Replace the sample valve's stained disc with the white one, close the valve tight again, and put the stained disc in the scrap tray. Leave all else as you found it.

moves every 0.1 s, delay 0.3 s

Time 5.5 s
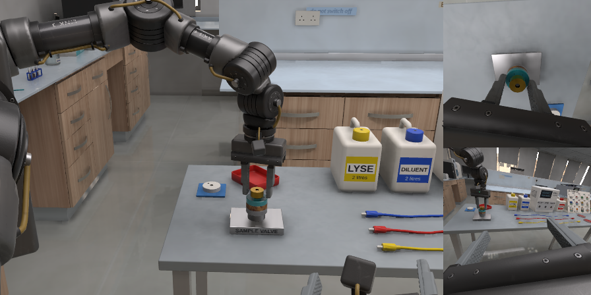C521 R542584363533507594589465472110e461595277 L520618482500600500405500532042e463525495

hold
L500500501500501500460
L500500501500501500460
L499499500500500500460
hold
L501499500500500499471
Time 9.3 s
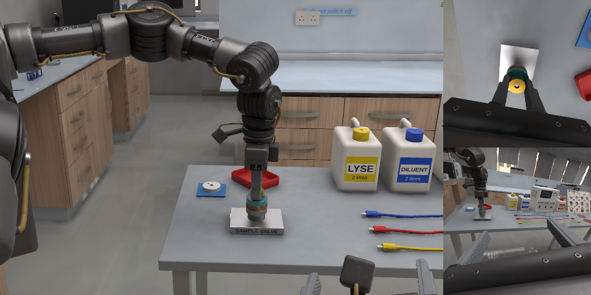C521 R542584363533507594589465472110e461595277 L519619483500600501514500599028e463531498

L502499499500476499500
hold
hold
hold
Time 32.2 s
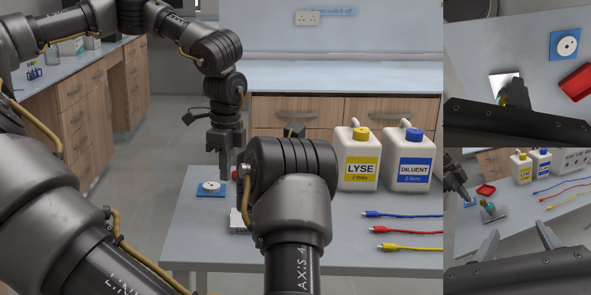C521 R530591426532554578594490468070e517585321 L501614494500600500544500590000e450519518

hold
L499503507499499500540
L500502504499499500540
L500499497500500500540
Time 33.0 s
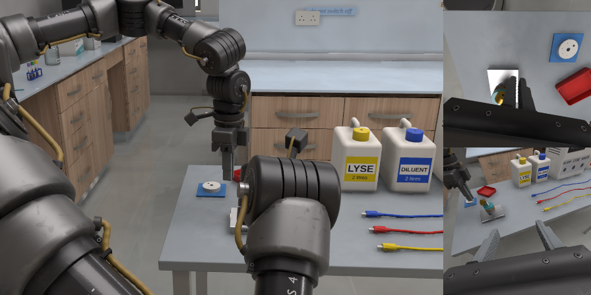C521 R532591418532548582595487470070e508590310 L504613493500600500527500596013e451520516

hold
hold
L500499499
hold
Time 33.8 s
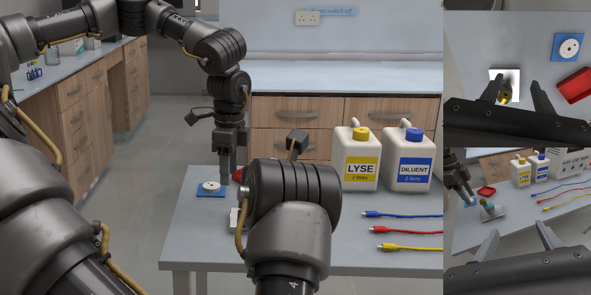C521 R532591417532547582595487470070e508590309 L504613493500600500527500596054e452520516

L502501498493505488500
L503501498491506485500
L504500498490506483500
L505499497489506482500
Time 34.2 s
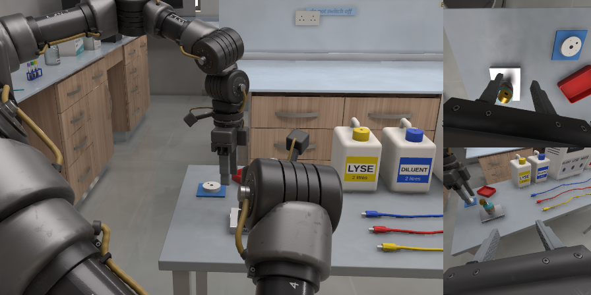C521 R532591417532547582595487470070e508590309 L505613492504600497529501596050e450520519

L505500496490506481500
L504500497490506481500
L504499497491506481500e469522527
L504499497491506481500e468523525
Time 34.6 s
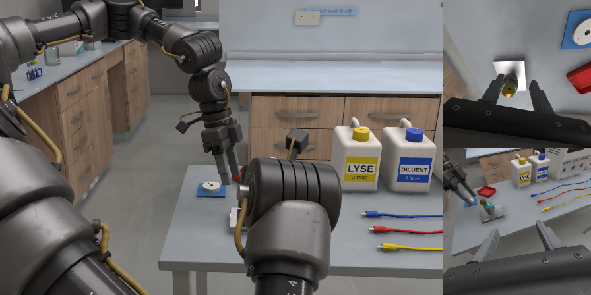C521 R532590418532548582595487470070e508590309 L506613491523596486537505593050e439525532

L504498497491506480500e470526521
L504499497491505480500
L504498498493504482500
L502499498494503484500
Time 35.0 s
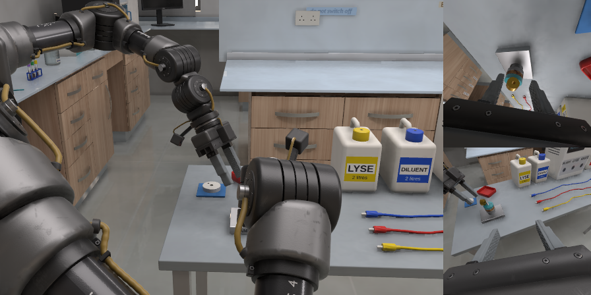C521 R532590418532548582595487470070e508590309 L508613490547583469547506588050e427533543

L502498498495503487500
L501499499496502491500
hold
hold
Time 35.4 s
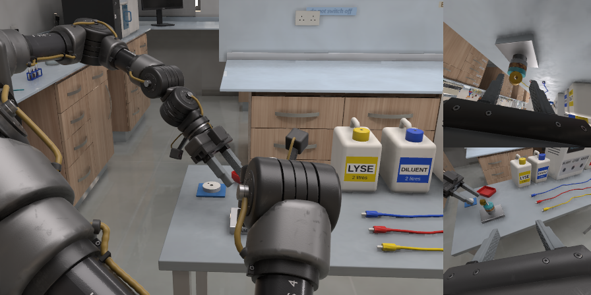C521 R532590418532548582595487470070e508590309 L509613489562568459553503585050e416544549

hold
hold
L504504496500500500494
L508507493
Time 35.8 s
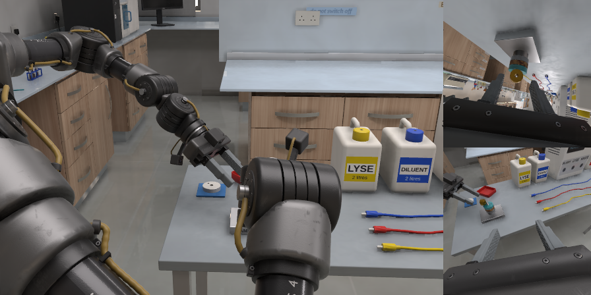C521 R532591417532548582595487470070e508591309 L510612489567559455555500583050e413548551

L511510492
L511509492500500499505
L510509493
L508507494
hold
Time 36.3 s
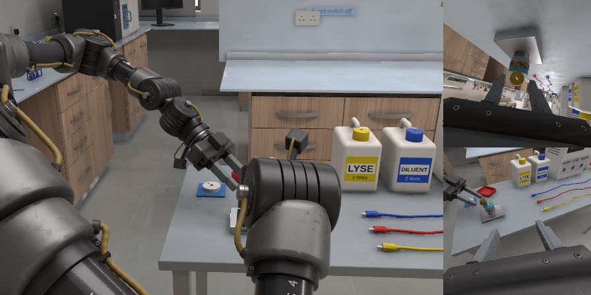C521 R532590418532548582595487470070e508591309 L512615487567559455555501583044e416550549

hold
L500500500
hold
hold
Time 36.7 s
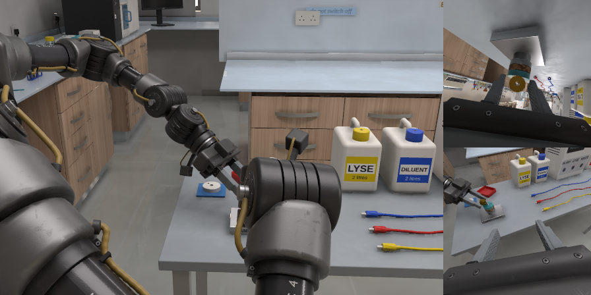C521 R532591418532548582595487470070e508591309 L516617484568558455555500583044e419553547

hold
hold
L500500500500500500460
L499500500500500500460
L499500500500500500460
L500500500500500500463
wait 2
L499496500
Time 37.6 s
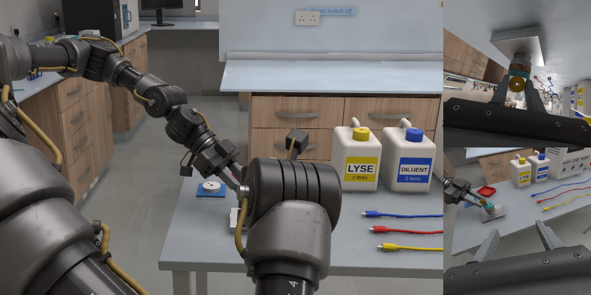C521 R532591417532548582595487470070e508591309 L516618484568558455555500583029e419553547

L498488501
L496482503504502499500e498482503
L492483505512506497500
L490488507519510494500
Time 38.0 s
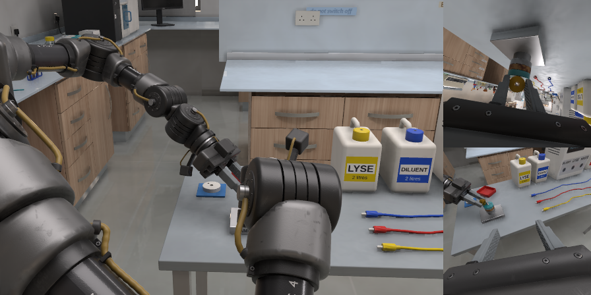C521 R532591418532548582595487470070e508591309 L515617484568558455555500583028e419553547

R500500500 L490495507523512493500
L490499508525514493500
L489501507527515493500
L489503508527516493500e504483498
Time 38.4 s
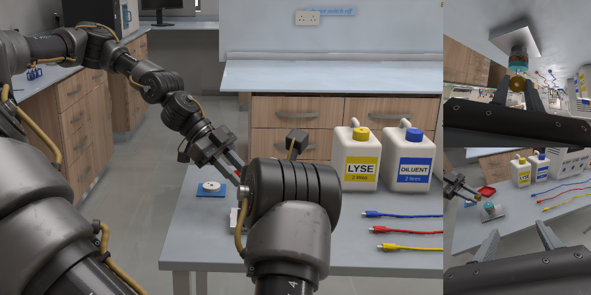C521 R532591417532548582595487470070e508590309 L512611486567562460562482576028e418545548

L489503507527517494500e505482497
L489502508527517495500e506483496
L489502508527517496500e505483496
R499500504499501501500 L488503508527517497500e506484495
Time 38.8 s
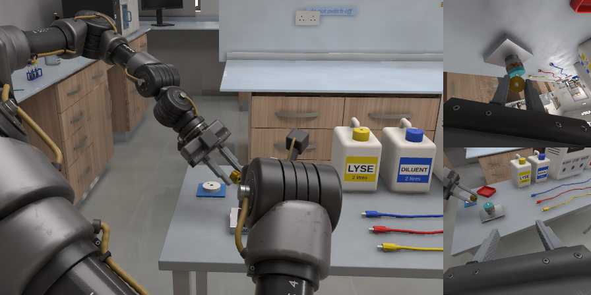C521 R532591418532548582595487470070e508591310 L508612490566569470573452549028e419538548

R498500512497501502500 L489502507526518497500e507483494
R495502525495502504500e527483530 L489502507526518498500
R493504538493503506500e538468544 L489503509526518499500
R491505547491505508500e544456557 L489502509526519500500
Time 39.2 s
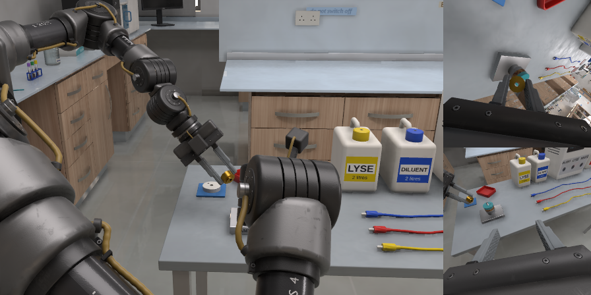C521 R532590419533548581594488469070e509590310 L504613493564575481577436509028e421532547

R490505551490506509500e540450569 L489502509526519500500e506492493
R489504552490506508500e533446574 L489502508526519501500e508498496
R489504553489506508500e524444576 L488502508526519502500
R489505553489506508500e514443575 L488502508525519503500
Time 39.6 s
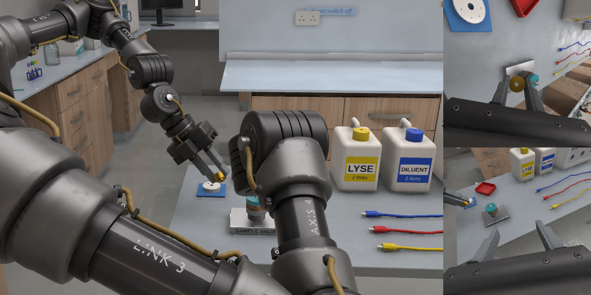C521 R529592434532559575594493466070e522580327 L499614496562578493573440466028e424525544

R489505552489507508500e504444573 L489503508524519504500e510498492
R489505552489507508500e495446572 L489505507524518504500e510501493
R489504552489507507500e487448570 L490506507522517504500e512499491
R490508549490506506500e481457563 L490509507521517505500e514498489
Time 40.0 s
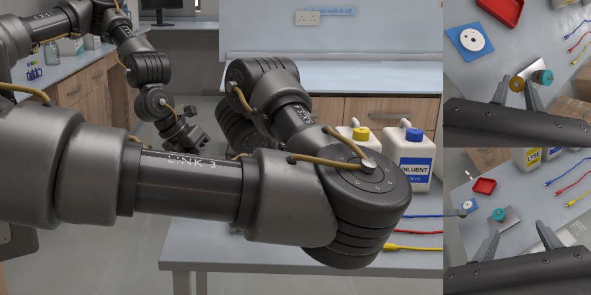C521 R525594456530572563591498459070e532558357 L495615499559581505560460430028e427523541

R492516543492506505500e478470554 L491514506520516505500e513512493
R496525531495504504500e482489539 L493522504515512504500e511524497
R499530519497502502500 L496528502508506503500e507529500
R501529510 L499528500503502501500e504525500
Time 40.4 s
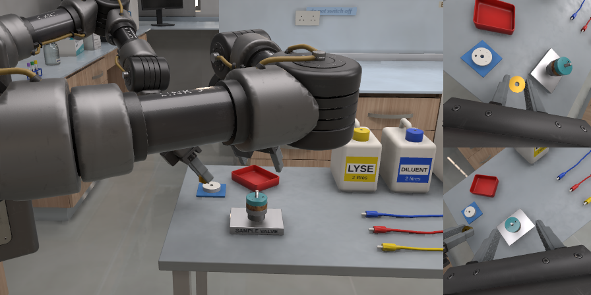C521 R521596474528582550587500451070e528538385 L491617502557581514544485411028e431522538

R501523504 L500522499e502522502
R501514501 L500514499e500515502
R499506500 Le499506501
L499501500
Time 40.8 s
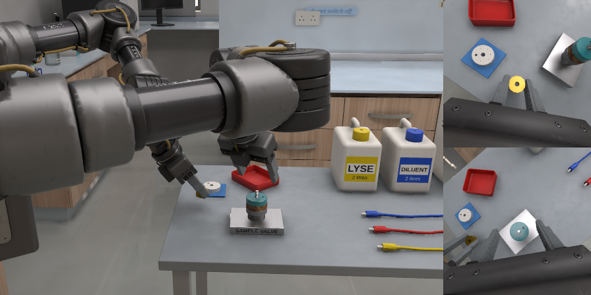C521 R521608484528586544585499447070e522537397 L490628503555581520534500406028e434532538

hold
hold
R500507500500500500490 L500504500
R499514501 L500508500
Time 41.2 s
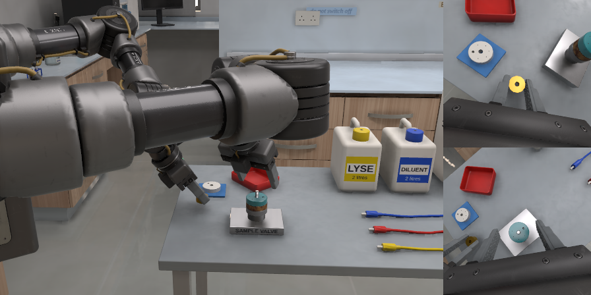C521 R521611484527585544585500448070e522540397 L489631503555581520534500406028e434536538

R499519501 L500511500
R499519501 L500510500e496514502
R499517500
R499513500 L500502500
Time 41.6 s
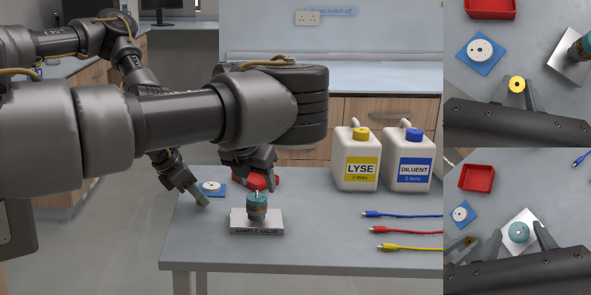C521 R521614484527585544585500448060e522542397 L489633503555581520534500406028e434537538

R500507500501500500500
hold
hold
hold
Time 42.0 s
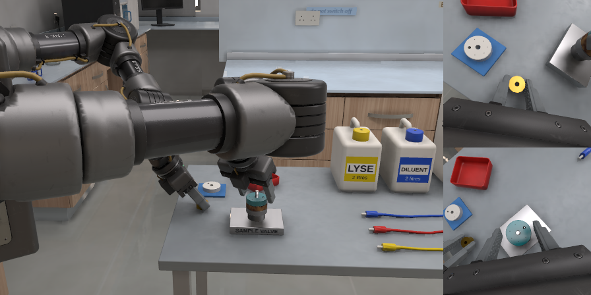C521 R520620484527585544585500448060e522547397 L489635503555581520534500406028e433541539

R500500500500500500460 L500500500500500500536
R500500500500500500460
R500500499500500500460
R500499499500500500460
R499499500500500500460
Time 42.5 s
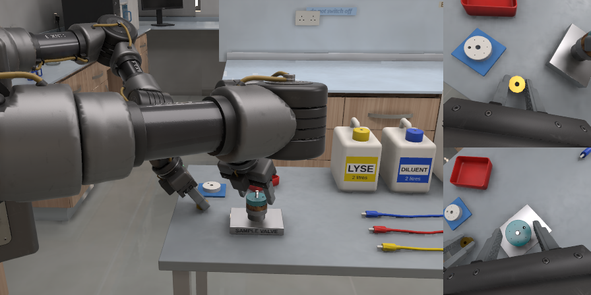C521 R520621484527585545585500448060e522548397 L489635503555581520534500406028e433541539

R500499500500500500490
R500496500500500500490
R500489500500500500490
R500481500
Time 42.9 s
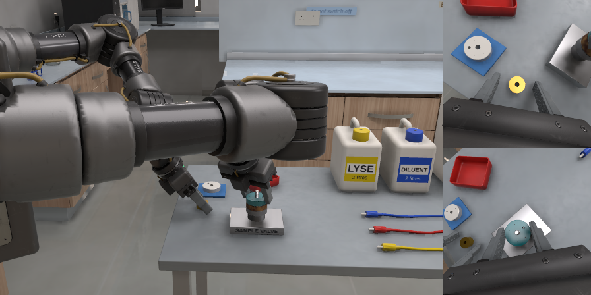C521 R521621484527585545585500448046e522547397 L490635503555581520534500406064e433541539

R500475500
R507474498500501500500 L499493500
R519478494500503500500 L499480499
R535485489500506500500 L503468497500501500500
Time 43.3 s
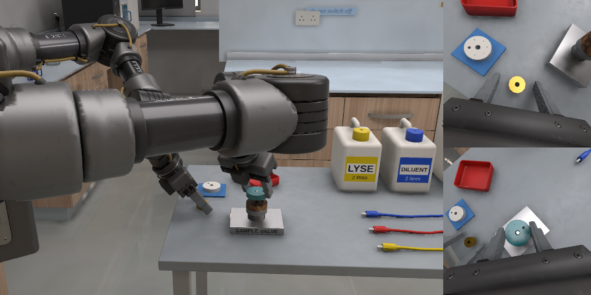C521 R521616484527585545585500448046e522545397 L490635503555581520534500406064e433541539

R547493485500508500500 L509460494500502501500
R555498483500509500500 L520461488500503502500
R557500482500509500500 L530467481500505503500
R556500482500509500500 L538474475500507503500e521479477
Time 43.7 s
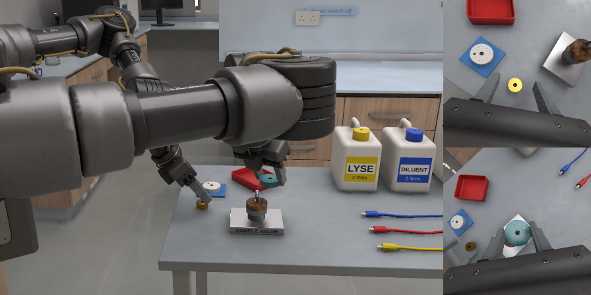C521 R530608481530585543582500443046e524539394 L490627503556581519533500406064e433536539

R555500482500510500500 L542477473499508503500e521483476
R551499484500509499500 L543478473499509502500e520486476
R544499486500507499500 L542479474499508502500e519487475
R534499489500506499500 L536487477499507501500
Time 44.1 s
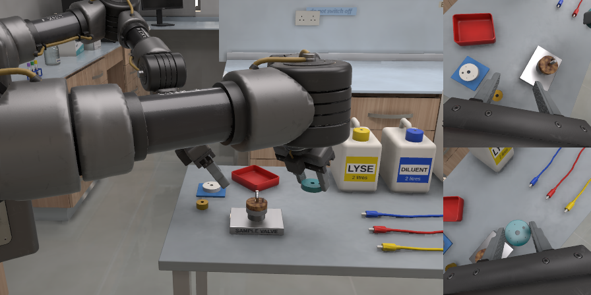C521 R550608475534586539575501434046e527539388 L500615496554583516527501404064e439525532

R524499492500504500500 L528500481499506501500
R514499496500503500500 L517512488
L508515495500502500500
L501512500
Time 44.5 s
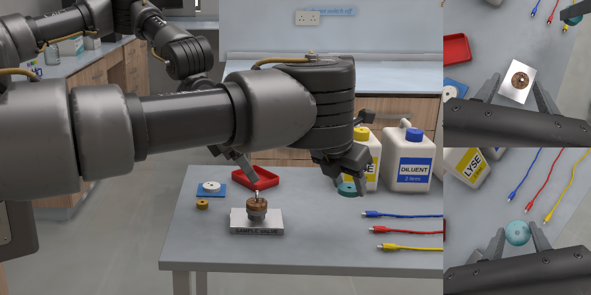C521 R568608470538586535568500427046e527539386 L517607486553584509517500401064e447520523

hold
L499501500
hold
hold
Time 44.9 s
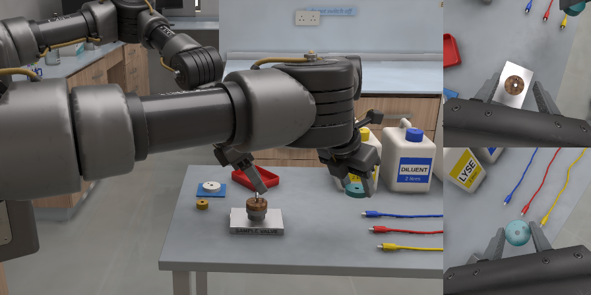C521 R572608469539586534566500425046e527539387 L521613483552585507513500401064e450524520

L500507500500500500496
L500515500
L499521499
L499521499
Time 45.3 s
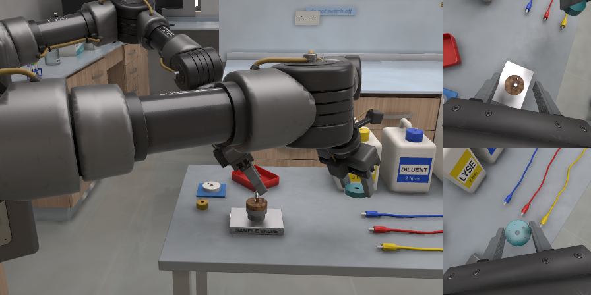C521 R571608469539586534566500425046e527539387 L521613483553585507513500401064e450524520

L500519499
L500515500
L499509500
hold
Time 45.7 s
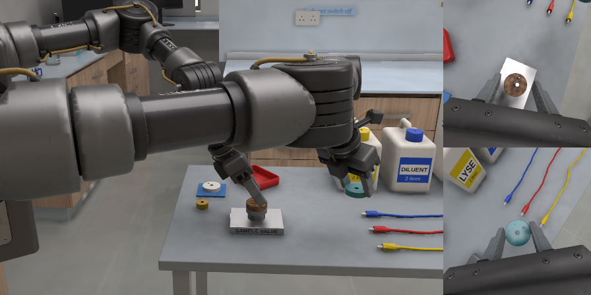C521 R571608469539586534566500425046e527539387 L521621483553585507513500401060e451530520

hold
L500499500
hold
hold
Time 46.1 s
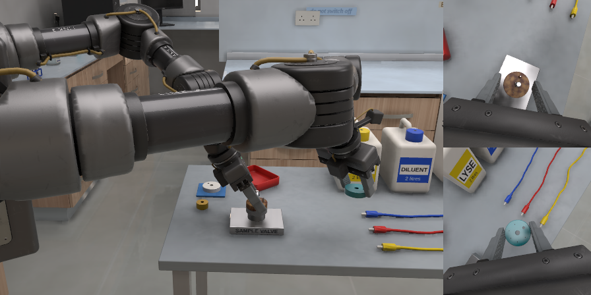C521 R571608469539586534566500425046e527539387 L521624483553585507513500401060e451533520

L500500500500500500460
L500500500500500500460
L500500500500500500460
L500500500500500500490
L500498500500500500490
L500489500500500500490
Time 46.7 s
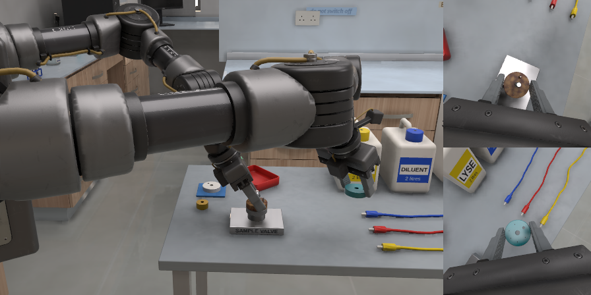C521 R571608469539586534566500425046e527539387 L521624483553585507513500401048e451533520

L500479500
L500470499
L499468501500499500500e495473500
L500473514500497500500e493479504
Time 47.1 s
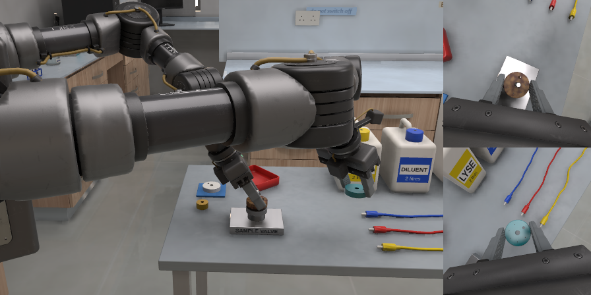C521 R571608469539586534566500425046e527539387 L521623483553585507513500401047e451532520

L501482530500495500500e488487512
R500500500 L503494546500493500500
L504503555500491500500
L503507560500489500500
